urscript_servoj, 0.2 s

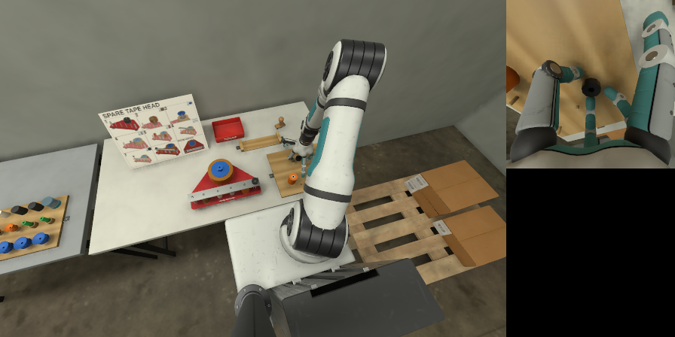R joints 27 47 113 0 20 55, 470 -209 907, 0 0 -100, 13 -99 0, 48, tips 0 -31 146, 100 -32 139, 19 26 146, -19 26 146, -103 -34 138. Torso joints 848. Base. Head -15 61. Camera 6 168 1776, 47 -13 -87, -26 -97 0
servoj([0.4727, 0.8227, 1.9738, 0.0039, 0.3431, 0.9640])
rq_move(178)
set_thumb([0.000, -0.031, 0.146])
set_index([0.100, -0.032, 0.139])
set_middle([0.019, 0.026, 0.146])
set_ring([-0.019, 0.026, 0.146])
set_little([-0.103, -0.034, 0.138])
set_torso([0.848])
set_base([0.000, 0.000, 0.0000])
set_head([-0.2618, 1.0632])

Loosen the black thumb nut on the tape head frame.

servoj([0.4746, 0.8093, 1.9795, 0.0039, 0.3506, 0.9621])
rq_move(173)
set_thumb([0.000, -0.034, 0.146])
set_index([0.111, -0.036, 0.131])
set_middle([0.020, 0.028, 0.146])
set_ring([-0.020, 0.028, 0.146])
set_little([-0.109, -0.035, 0.133])
set_base([0.000, 0.000, -0.0001])
